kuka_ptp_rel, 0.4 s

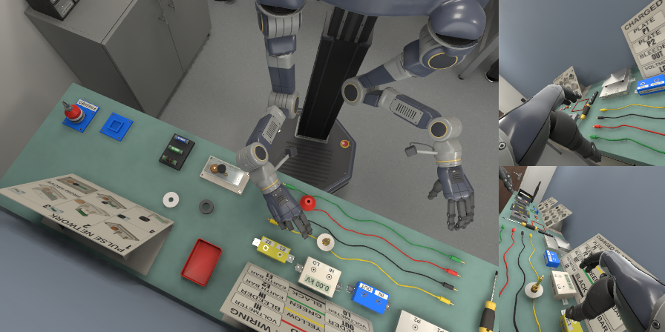R joints -24 24 30 94 41 -74 -48, 554 -42 181, 27 40 -88, 64 61 48, 78, tips 15 0 125, 24 93 126, 6 93 125, -10 40 66, -21 39 59. L joints -86 24 126 129 13 -54 -33, 432 352 192, 46 19 -87, -80 -32 -50, 96, tips 15 12 123, 21 -106 124, 4 -106 125, -13 -107 122, -28 -104 102. Torso joints 630. Base. Camera 768 -118 1181, -33 -9 -94, -23 97 -2

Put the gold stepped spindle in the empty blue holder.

R: PTP_REL {A1 0.17, A2 2.51, A3 -3.53, A4 -13.01, A5 6.99, A6 -0.31, A7 -16.68}
R: GRIP(78.3)
